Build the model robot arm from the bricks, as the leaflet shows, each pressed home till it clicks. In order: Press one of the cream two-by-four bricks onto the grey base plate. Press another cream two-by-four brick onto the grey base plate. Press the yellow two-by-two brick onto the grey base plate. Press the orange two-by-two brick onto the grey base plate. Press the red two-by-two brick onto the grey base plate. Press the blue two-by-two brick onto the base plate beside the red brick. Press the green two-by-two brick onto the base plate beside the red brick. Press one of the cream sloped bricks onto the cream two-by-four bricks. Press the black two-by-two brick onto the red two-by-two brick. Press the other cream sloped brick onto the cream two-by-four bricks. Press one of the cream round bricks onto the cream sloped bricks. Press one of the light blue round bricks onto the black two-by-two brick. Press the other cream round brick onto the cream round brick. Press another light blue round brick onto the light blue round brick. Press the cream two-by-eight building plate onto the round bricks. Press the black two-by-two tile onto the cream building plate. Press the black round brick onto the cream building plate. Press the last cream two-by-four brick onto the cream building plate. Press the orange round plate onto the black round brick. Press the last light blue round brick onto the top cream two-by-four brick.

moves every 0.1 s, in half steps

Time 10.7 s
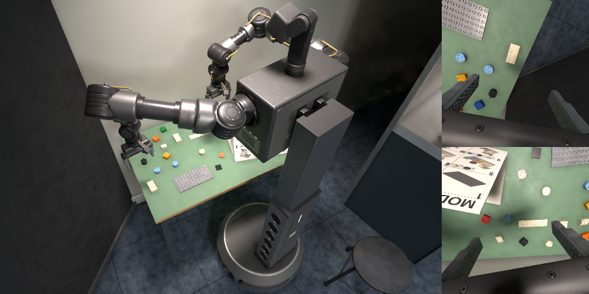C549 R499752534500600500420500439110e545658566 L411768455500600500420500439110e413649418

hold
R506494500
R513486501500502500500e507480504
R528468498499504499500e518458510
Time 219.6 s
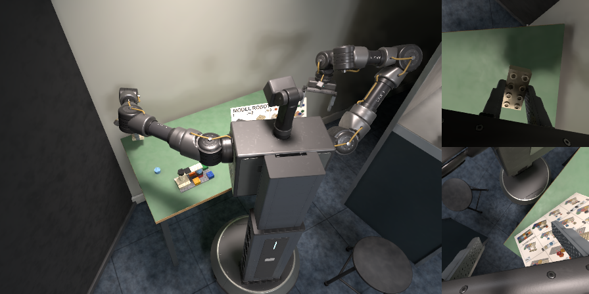C549 R605717491496598479402500520110e674656494 L389806528499600500481499598030e407718473

L524496494e492486491
L511498497e498492496
L504500498
hold
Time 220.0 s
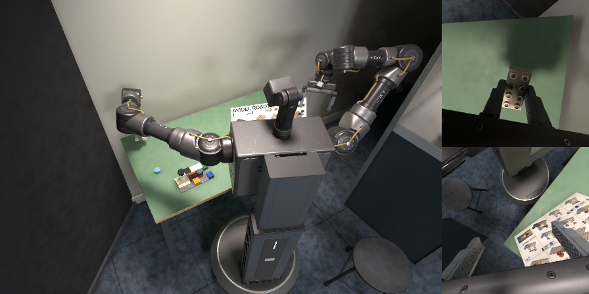C549 R605717491496598479402500520110e674656494 L392805527500600500480500598030e406716471

hold
B496500501
B485500506
B470500512
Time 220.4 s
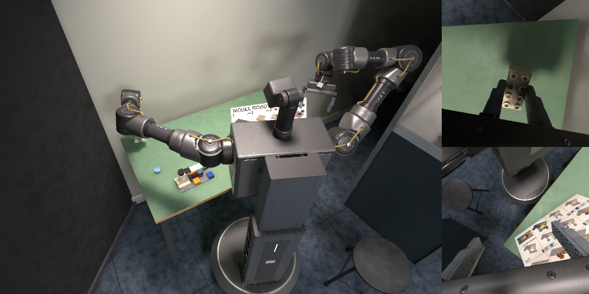C549 R605718489496597478402500519110e674656492 L391806522500600499479501598030e406716468

B456499517
B447499520
B444499521
L500498500 B446499520
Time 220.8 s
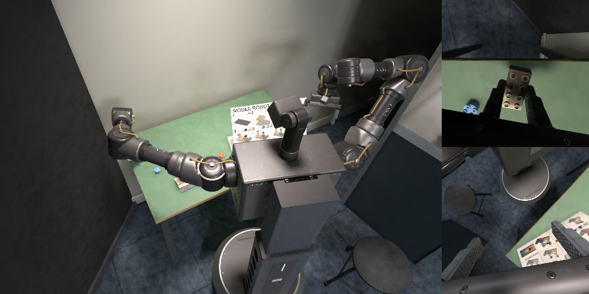C549 R604717467497598479401500513110e672656477 L388805487500600501473499596030e406716438

L502500504 B454499518
B466500512
B480500506
B493500497
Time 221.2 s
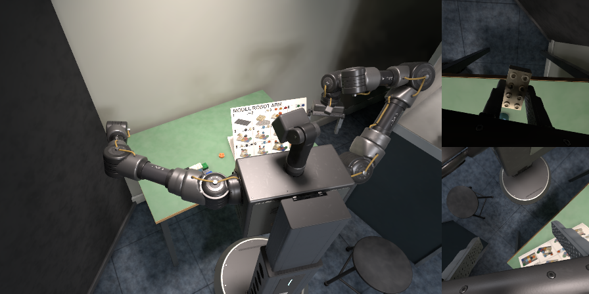C549 R604717455498598479401500510110e672656467 L388805469500600501470499595030e408716417

B500500482
L500504506 B501500467
L503500503499500501500 B501500462
R505500494 B500500470
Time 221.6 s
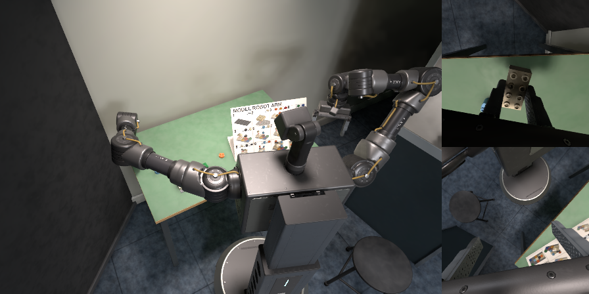C549 R611717453496598479402500519110e678656458 L397806487500600500478500598030e411716429

hold
L497500497
R493498502
L497502500
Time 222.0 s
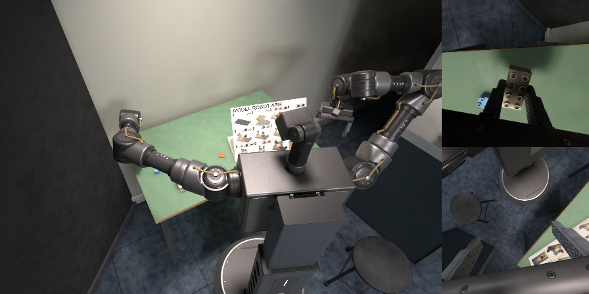C549 R611717452496598479402500520110e680656455 L398806488500600500480500598030e412716432

hold
hold
hold
hold
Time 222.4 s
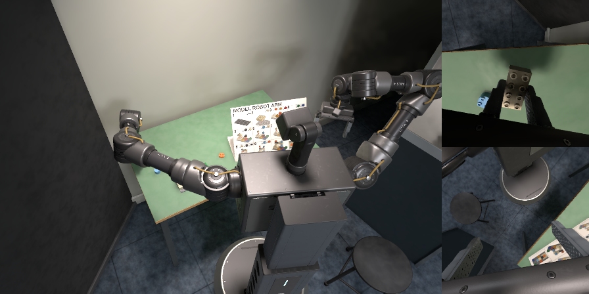C549 R612717452496598479402500520110e680656455 L398805488500600500480500598030e412716432

L510498498
L528492496500498500500
L555484493500494500500e496482486
L580480488500490500500e496480486
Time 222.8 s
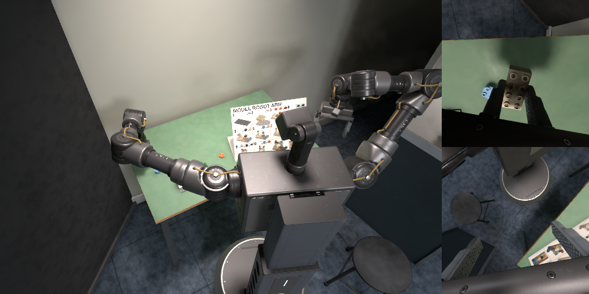C549 R611717452496598479402500520110e680656455 L406803487500600500477500597030e411715430

L596476489500488500500e497478489
L604472488499488499500e500476497
L605468487499488499500e505470507
L604470486499488499500e509472516
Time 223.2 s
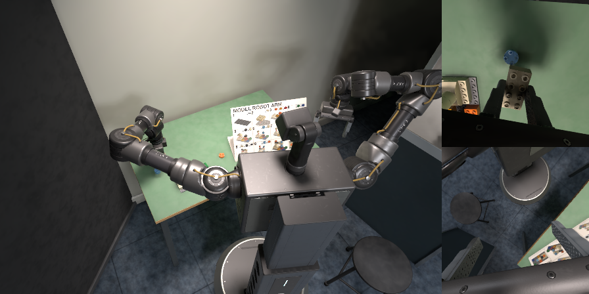C549 R611717452496598479402500520110e680656455 L428797485499600501468499595030e411710430

L607472483499488499500e514472523
L607474483499486499500e519466530
L606474480500486497500e525470535
L608476475499488499500e525474538
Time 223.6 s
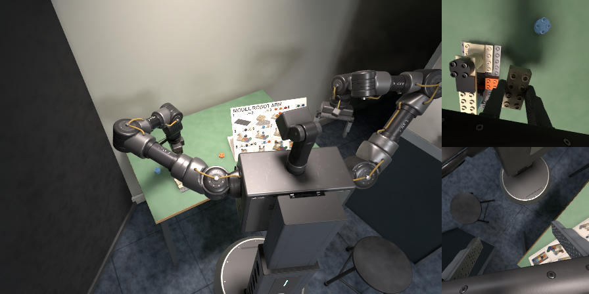C549 R611717452496598479402500520110e680656455 L447793482499600501460499592030e415703435

L604480467499488499500e526482540
L595488459499488499500e523486537
L578504454499488499500e519496533
L557518457499492499500e517506529
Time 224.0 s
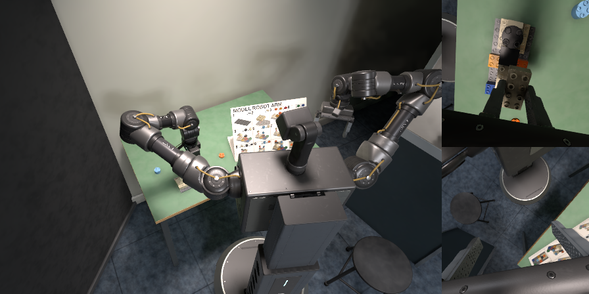C549 R612717452496598479402500520110e680656455 L469791472499600500451499587030e420700443

L534524471499496499500e510512519
L516522488e503512511
L504514498
hold
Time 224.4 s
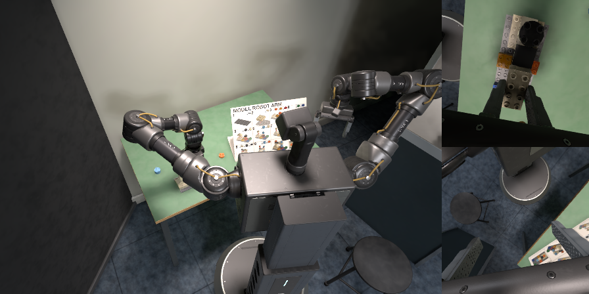C549 R611717452496598479402500520110e680656455 L472795470500600500450500587030e422703446

hold
hold
L503500503
L503502505500498500500
L503506505
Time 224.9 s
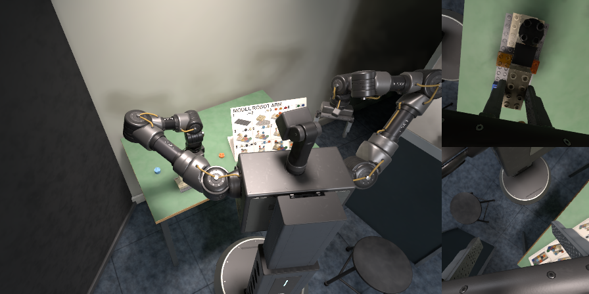C549 R611717452496598479402500520110e680656455 L472795470500600500450500587030e422703447

L503508503
L500506500
L496502499
hold
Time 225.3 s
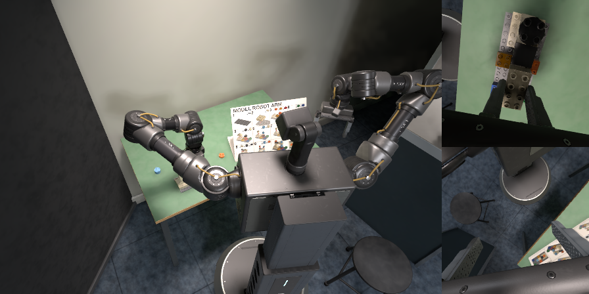C549 R611717452496598479402500520110e680656455 L472796471500600500450500586030e422704447

L499502499
L500502497
L501502496
L500502500
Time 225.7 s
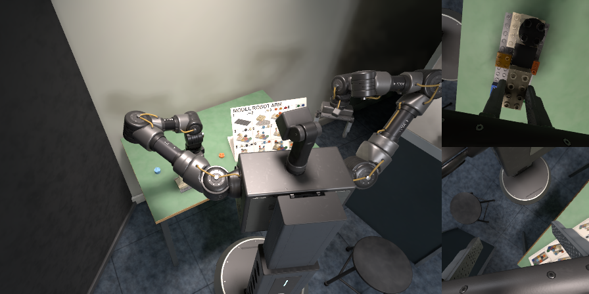C549 R611717452496598479402500520110e680656455 L472796470500600500450500586030e422704447

L500502503
L497502506
hold
L500502500
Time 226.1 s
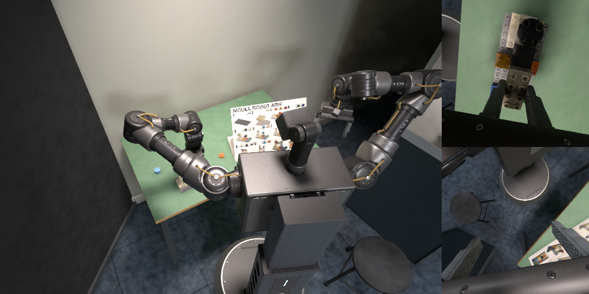C549 R611717452496598479402500520110e680656455 L472796471500600500450500586030e422704447

L501502496
hold
L500504500
L500514500
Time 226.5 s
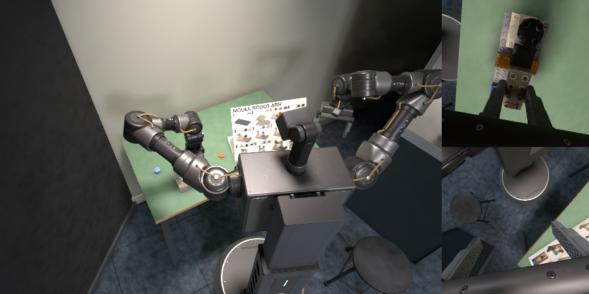C549 R611717452496598479402500520110e680656455 L472796471500600500450500586030e422704447

L501522499
L500526500
L500528500
hold
hold
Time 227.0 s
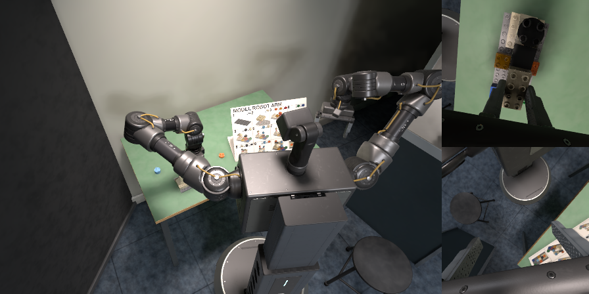C549 R612717452496598479402500520110e680656455 L472797471499600500450499586030e422705448

hold
L501512499
L501502499499500499517
L501500499
hold
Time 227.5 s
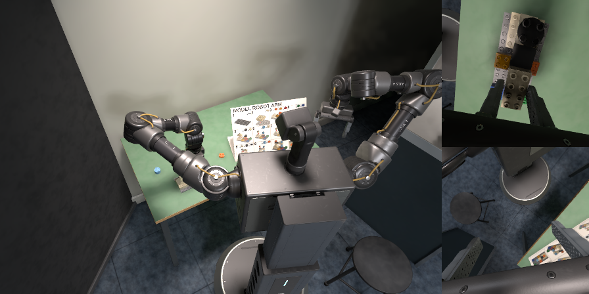C549 R611717452496598479402500520110e680656455 L472797471500600500450500586043e422705448

hold
hold
hold
hold
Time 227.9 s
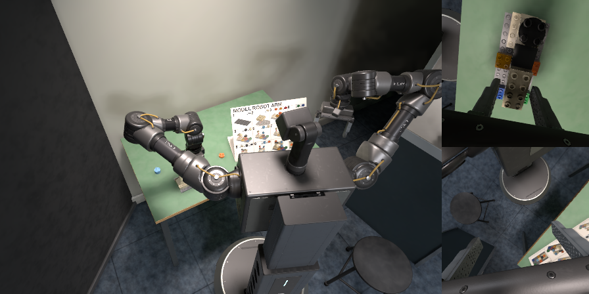C549 R611717452496598479402500520110e680656455 L472797471500600500450500586047e422705447

L500488500
L504474501500500500507
L510458509500504500500
L520452523500508500500e521448513
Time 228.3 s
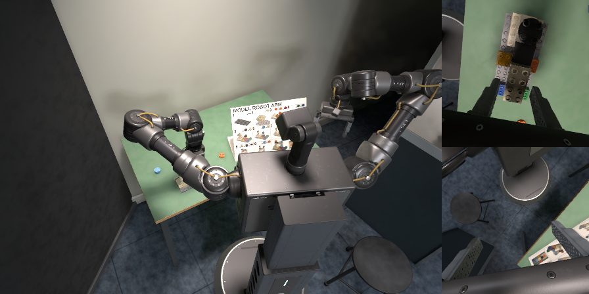C549 R611717452496598479402500520110e680656455 L473792471500600500451500587054e422702447

L538462545500516500500e543444536
L555482562500524500500e561464557
L566504573500528500500e568490568
L567522576500530500500e573508571
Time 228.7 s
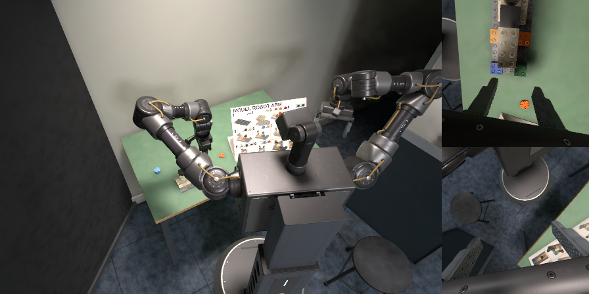C549 R612717452496598479402500520110e680656455 L483788483500600500465500594054e434694458

L565540574500530500500
L559554572501530499500
L556564566501530499500
L553566561503530500500
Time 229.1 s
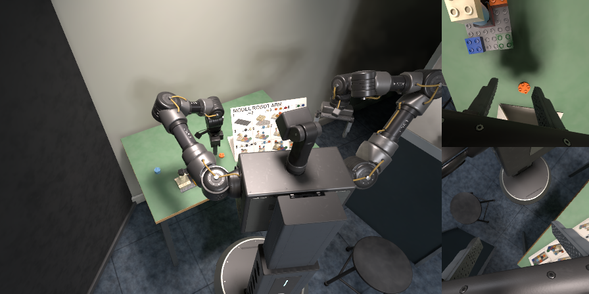C549 R611717452496598479402500520110e680656455 L496798499500600499486501599054e449701472

L542560549503526500500
L530554535503520500500
L515542519500512500500
L505528507
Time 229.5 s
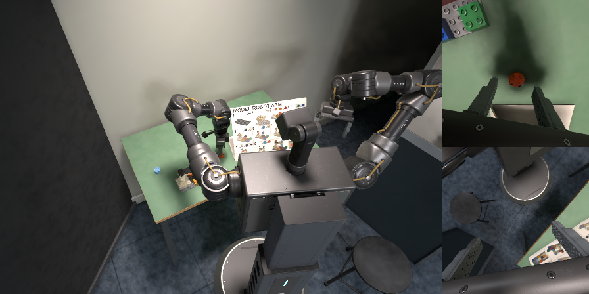C549 R612717452496598479402500520110e680656455 L503809507500600499501501600054e459709478

L500514503
L500506500503500500500
hold
hold
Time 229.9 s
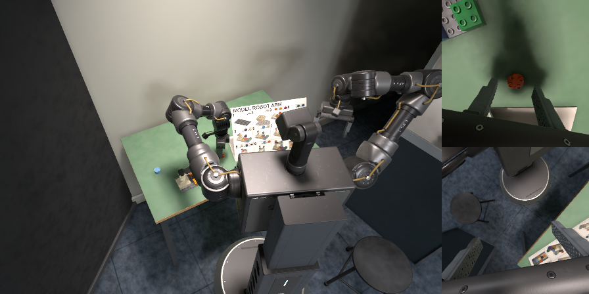C549 R611717452496598479402500520110e680656455 L503811507500600500502500600054e459710478

L501504501499500486496
L506510503498502472500
L504514501498500466500
L504516501498500469506
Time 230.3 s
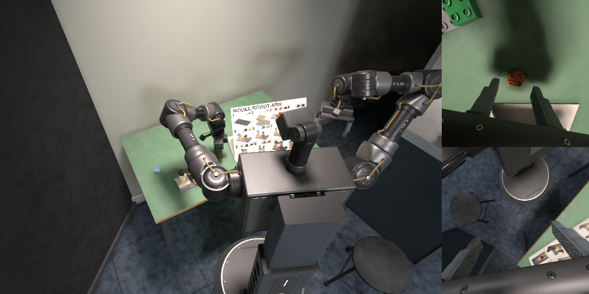C549 R611717452496598479402500520110e680656455 L504813507516599499502500600050e451714475

L503522503500500482500
L501530501501500493500
L503528500
L500518500
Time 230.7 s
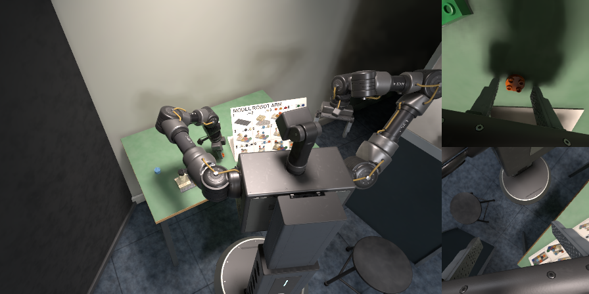C549 R612717452496598479402500520110e680656455 L505818508524597499502500600050e448720473

L500510497
L500508497
L500506500
L500506500
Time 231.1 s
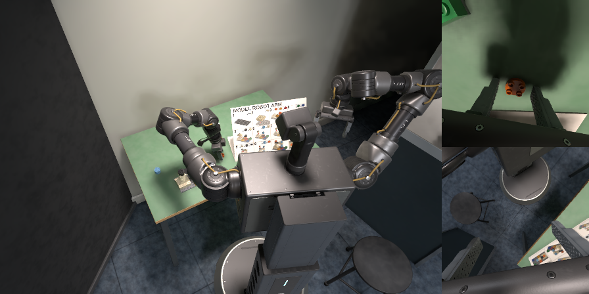C549 R611717452496598479402500520110e680656455 L505820507524597499502500600050e448721473

L500504500
hold
hold
L500498500500500500460
